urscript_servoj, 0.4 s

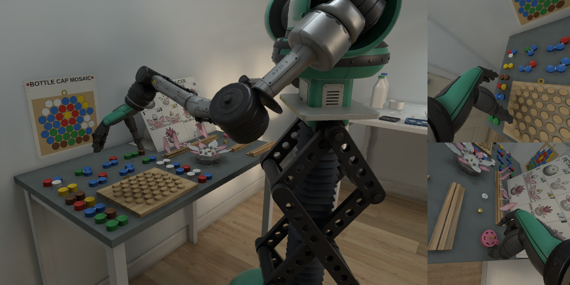R joints -30 35 47 77 84 -75 -85, 203 -589 59, 0 -1 -100, 86 51 -1, 42, tips 15 7 125, 15 86 125, 6 43 74, -10 40 66, -21 39 59. L joints 45 15 -56 85 14 -77 53, 549 14 166, 0 0 -100, -100 0 0, 96, tips 15 12 123, 21 -106 124, 4 -106 125, -13 -107 122, -28 -104 102. Torso joints 354. Base. Camera 279 882 476, 0 -95 -32, -100 0 1
servoj([-0.5293, 0.6094, 0.8287, 1.3522, 1.4580, -1.3044, -1.4783]) # right
rq_move(142) # right
set_thumb([0.015, 0.007, 0.125]) # right
set_index([0.015, 0.086, 0.125]) # right
set_middle([0.006, 0.043, 0.074]) # right
set_ring([-0.010, 0.040, 0.066]) # right
set_little([-0.021, 0.039, 0.059]) # right
servoj([0.7812, 0.2655, -0.9757, 1.4912, 0.2435, -1.3367, 0.9232]) # left
rq_move(0) # left
set_thumb([0.015, 0.012, 0.123]) # left
set_index([0.021, -0.106, 0.124]) # left
set_middle([0.004, -0.106, 0.125]) # left
set_ring([-0.013, -0.107, 0.122]) # left
set_little([-0.028, -0.104, 0.102]) # left
set_torso([0.354])
set_base([0.000, 0.000, 0.0000])

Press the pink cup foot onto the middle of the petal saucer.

servoj([-0.5198, 0.6108, 0.8186, 1.3348, 1.4534, -1.2973, -1.4918]) # right
rq_move(143) # right
set_little([-0.022, 0.040, 0.059]) # right
set_base([0.000, 0.000, -0.0002])
